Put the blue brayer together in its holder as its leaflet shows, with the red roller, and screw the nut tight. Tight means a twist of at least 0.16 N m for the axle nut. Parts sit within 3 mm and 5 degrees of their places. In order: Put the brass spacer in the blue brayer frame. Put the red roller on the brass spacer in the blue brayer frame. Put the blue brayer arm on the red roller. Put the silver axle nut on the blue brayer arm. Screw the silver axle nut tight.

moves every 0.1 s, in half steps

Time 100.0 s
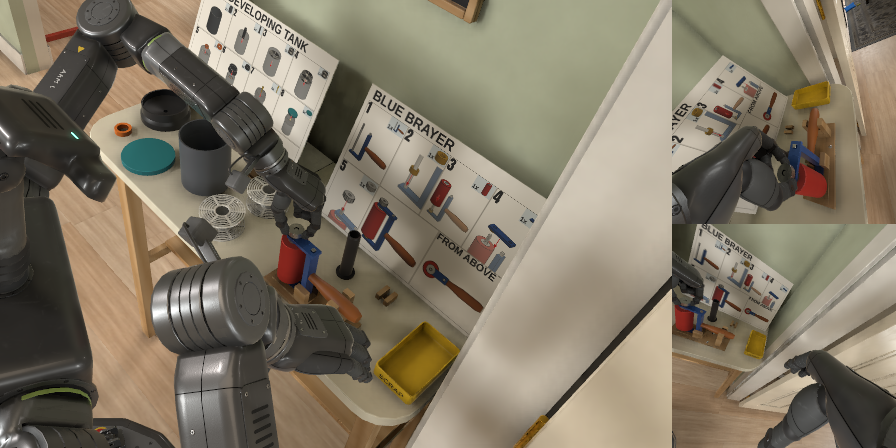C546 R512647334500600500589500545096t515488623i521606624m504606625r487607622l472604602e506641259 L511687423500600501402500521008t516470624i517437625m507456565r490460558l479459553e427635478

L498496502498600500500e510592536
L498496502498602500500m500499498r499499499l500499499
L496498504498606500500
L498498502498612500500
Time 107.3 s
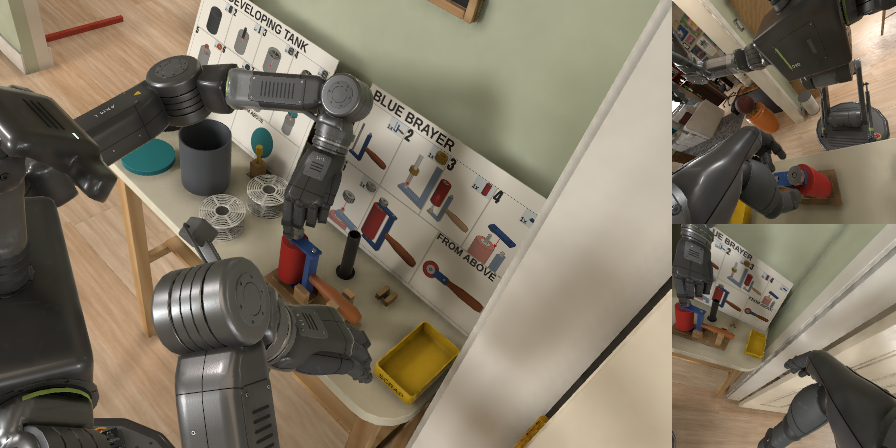C546 R513647334500600500589500545096t515488623i521606624m504606625r487607622l472604602e506641259 L511681423500600500538500593030t515484624i515422625m506457574r490460564l479461559e454653468

Lt500504501i501494501m500500507r500500502
Lt500513502i503485502m499493527r500500502
Lt500522500i505480500m499467546
Lt500523498i506482498m500444543
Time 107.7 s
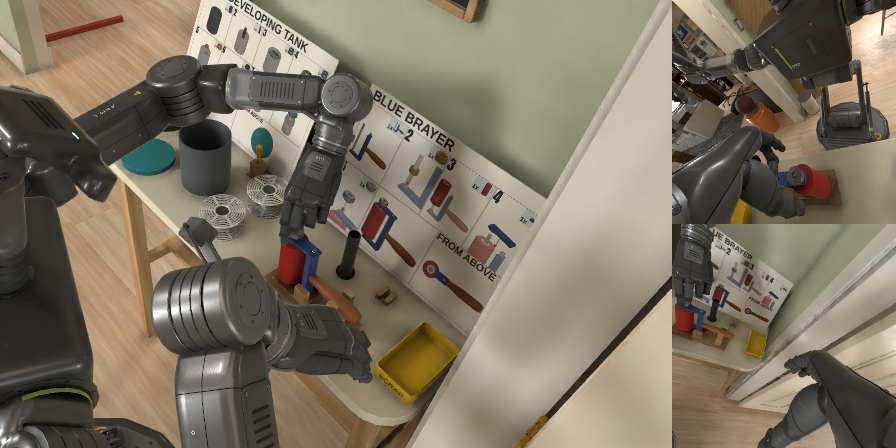C546 R513647334500600500589500545096t515488623i521606624m504606625r487607622l472604602e506641259 L511681423500600500538500593063t515500626i519405627m505441612r490460566l478461559e454653468

Li504487497m501449524
Li504492498m501466505
Lm501485499
hold
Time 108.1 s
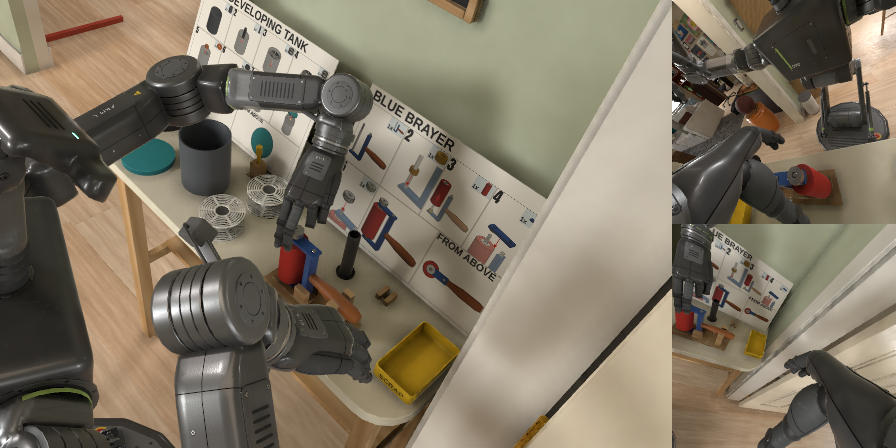C546 R513647334500600500589500545096t515488623i521606624m504606625r487607622l472604602e506641259 L511681423500600500538500593096t515511623i524395624m506395625r490460566l478461559e454653468

hold
L498498500500456500500t500493501i500507501m500505500
L498498500500412500500t500488501i500513501m500511500e430494555
L496498504500384498500t500485501i500515501m500513501
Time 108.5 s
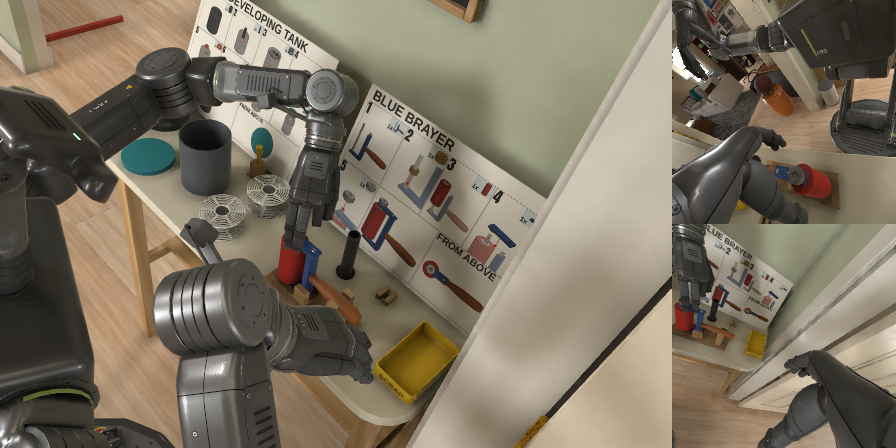C546 R513647334500600500589500545096t515488623i521606624m504606625r487607622l472604602e506641259 L511681423500600501502499600085t515503624i524405625m507401625r490460566l478461559e449653473

L494496502500382498500t500488500i500512500m500513500e404476556
L496496500500382498500t500489500i500512500m500512500
L498498498498382498500t500487500i500512500m500512500e421454526
L500500498498388498500t500487500i500512500m500512500e432438509
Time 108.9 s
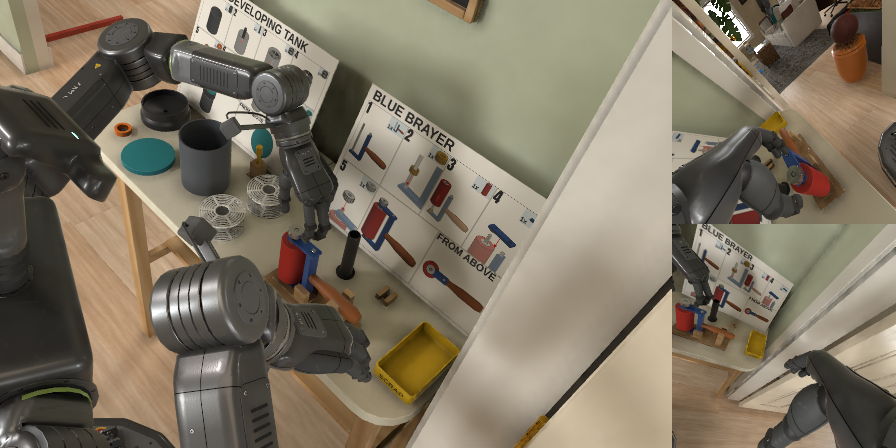C546 R512647334500600500589500545096t515488623i521606624m504606625r487607622l472604602e506642259 L511681424499600501431499572055t515488625i524420626m507416625r490460566l478461559e432647481

L498502500498394498500t500489500i500511500m500512500
L498506500500398498500t500492500i500505500m500510500e471428479
L498510498500400498500t500498500i500504500m500505500
L498512498500400498500t500501500i500501500m499500500
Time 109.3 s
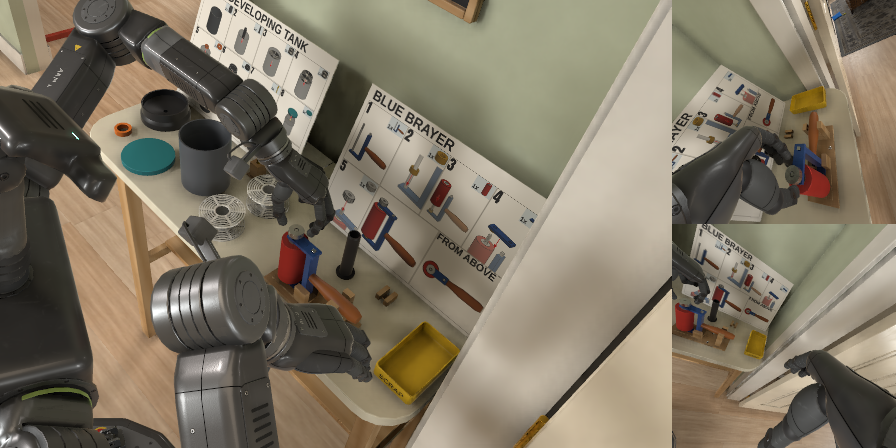C546 R512646334500600500589500545096t515488623i521606624m504606625r487607622l472604602e506641259 L511683424500600500401500513037t515479625i524428626m507427625r490460566l478461559e425634478

L498516498500394500500t500496499i500504499m500502499e530432445
L498516500500388500500t500500499i500501500m500501500e547430428
L498512500500384500500t501494499i500503499m500504499r500500499l501500499e560436415
L498508500502396498500t500498500i500502500m500502500r500500501l501500500e560452419
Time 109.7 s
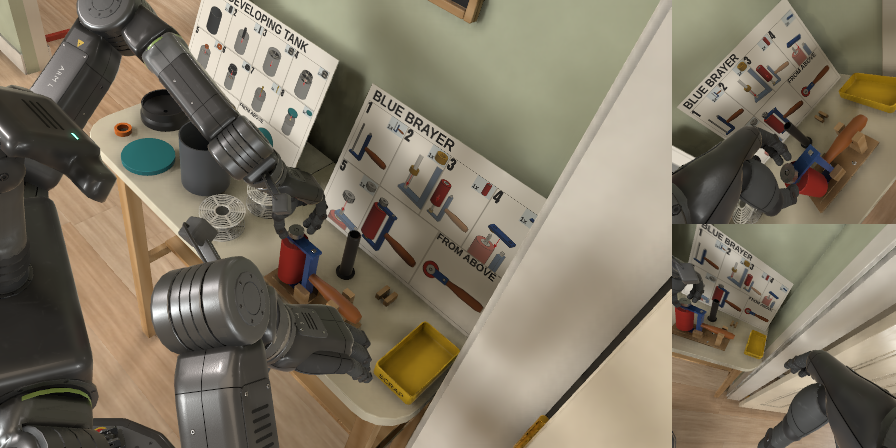C546 R513647334500600500589500545096t515488623i521606624m504606625r487607622l472604602e506641259 L511686424500600500418500443032t515477624i524431625m506429625r490460565l479461559e433621466

L498502500502434500500i500504500m500504500
Lt500498501m500503501r500500501
Lt500497501i500504501m500504501
L496498502500502500500t500497500i500504500m500504500
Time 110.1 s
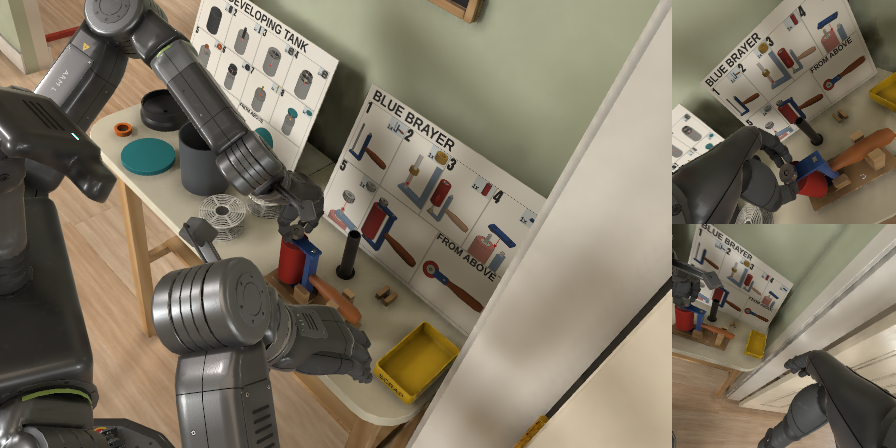C546 R513647334500600500589500545096t515488623i521606624m504606625r487607622l472604602e506641259 L511687424500600500431500428025t515474625i524435626m506433626r490460566l479461559e438618459

L498498500500504500500t500495500i500505500m500505500
L500498498500506500500t499500500i500506500m500505500
L500498500500514500500i500501500m500505500
L498498500500518500500t500496499i499502499m500501499
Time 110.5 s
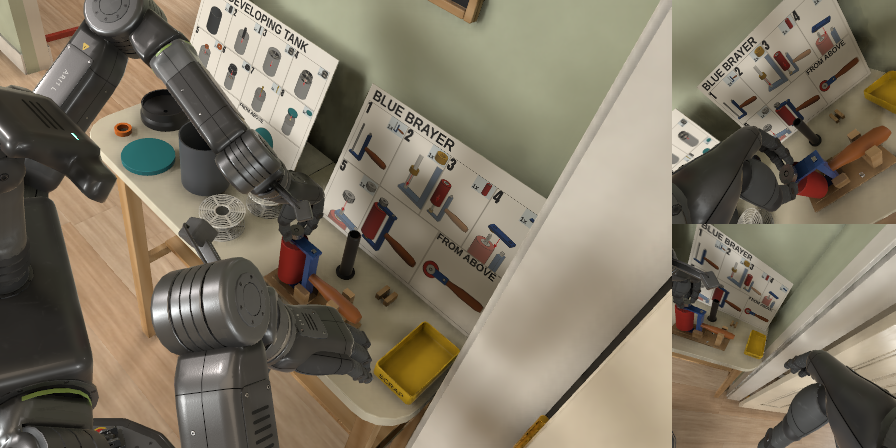C546 R513647334500600500589500545096t515488623i521606624m504606625r487607622l472604602e506641259 L512686424500600501427500432022t514475625i524438626m506438626r490460566l479461559e438618460

L496498500500514500500t502486497i499505498m500503498r500500498l500500499
Lt503478494i498509497m500507497r500500497l500500497
L498498500t502478494i498511497m500508497
Lt502479493i498512496m499509496r500500497
Lt502478493i498513496m499510496r500500497l501500498
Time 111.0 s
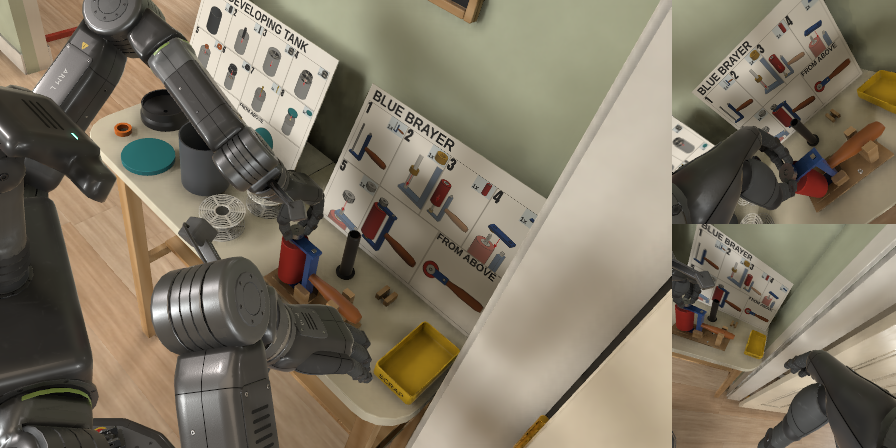C546 R513647334500600500589500545096t515488623i521606624m504606625r487607622l472604602e506641259 L511687424500600501424500435018t515471624i524438626m506438625r490460563l479460557e437619462

L498498500498510498500t504468487i497518493m499515493l501499498
L498498502498526498500t505464484i497520492m500517492r500500497l501499498
L498498502498538498500t505463483l500500498
L498498500500542500500i497521492m500517492r500500497l500500498
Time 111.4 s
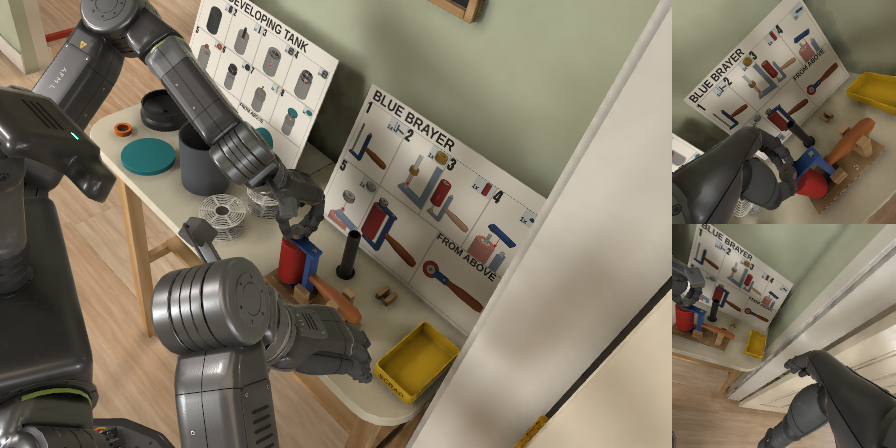C546 R512647334500600500589500545096t515488623i521606624m504606625r487607622l472604602e506641259 L511687424500600500415500447017t515470624i525439625m507439625r490460560l479460554e434622466

L498498500500540500500l500500498e477516527
L500500498500540500500t505463482m498518491r500499498l500499498
L498500498500540500500t505462482
L498500498500540500500
